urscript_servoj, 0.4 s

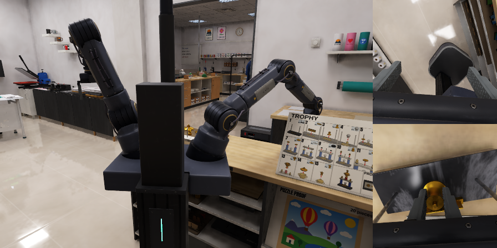R joints 54 41 -7 64 -7 58 -30, 337 -677 933, 0 0 -100, -44 -90 0, 25. L joints 10 -11 -17 100 -21 80 4, 278 439 1184, 0 0 -100, 50 -86 0, 110. Torso joints 591. Base. Camera -844 -136 1361, 96 8 -27, 8 -100 0
servoj([0.9499, 0.7088, -0.1157, 1.1242, -0.1183, 1.0153, -0.5243]) # right
rq_move(198) # right
servoj([0.1798, -0.1834, -0.3039, 1.7512, -0.3681, 1.4049, 0.0741]) # left
rq_move(0) # left
set_torso([0.591])
set_base([0.000, 0.000, 0.0000])

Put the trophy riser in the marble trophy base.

servoj([0.9469, 0.7105, -0.1189, 1.1332, -0.1221, 0.9979, -0.5201]) # right
rq_move(255) # right
set_base([0.000, 0.000, 0.0005])
